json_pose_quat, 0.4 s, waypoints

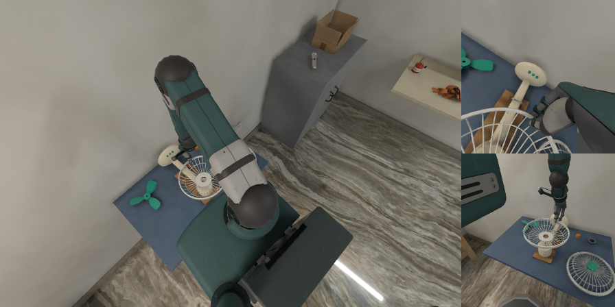R 497 -40 196, -30 4 -95, 95 -12 -30, 0, tips 15 39 124, 21 51 125, 4 53 124. Base. Camera -10 128 1097, 38 -34 -86, -66 -75 0
{"arm": {"position": [0.497, -0.040, 0.196], "rotation": [0.113, -0.740, -0.655, 0.101], "gripper": 0.000, "thumb": [0.015, 0.039, 0.124], "index": [0.021, 0.051, 0.125], "middle": [0.004, 0.053, 0.124]}, "base": [0.000, 0.000, 0.000]}

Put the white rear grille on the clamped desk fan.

{"arm": {"position": [0.498, -0.034, 0.172], "rotation": [0.101, -0.736, -0.662, 0.096], "thumb": [0.020, 0.073, 0.105], "index": [0.019, 0.028, 0.112], "middle": [0.005, 0.044, 0.119]}}
